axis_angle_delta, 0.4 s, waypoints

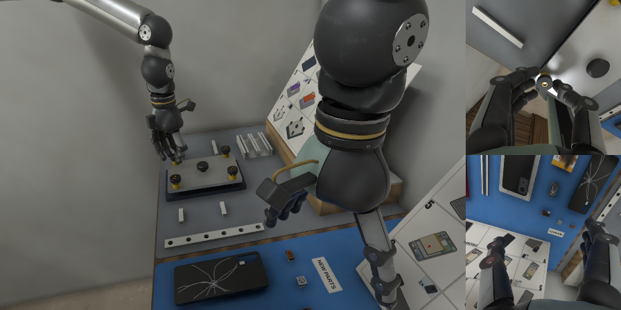R 397 -220 193, 0 0 -100, 0 100 0, 126, tips 0 -75 145, 23 74 147, 0 74 147, -23 74 147. L 409 297 68, 0 0 -100, 17 -98 0, 28, tips 0 24 145, 23 -14 145, 0 -22 146, -23 -16 145. Base. Camera 188 -349 464, 46 71 -53, 82 -57 -5

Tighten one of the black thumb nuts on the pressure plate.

right position: 0.0 0.0 0.0; thumb: 0.0 0.0 0.0; index: 0.0 0.0 0.0; middle: 0.0 0.0 0.0; ring: 0.0 0.0 0.0
left position: 0.0 -0.1 -0.1; rotation: 0.00 0.00 1.00 55.3; gripper: 3.3; thumb: 0.0 0.2 0.0; index: 0.0 -0.9 0.1; middle: 0.0 -0.2 0.0; ring: 0.0 -0.8 0.2
base: 0.0 0.0 0.0
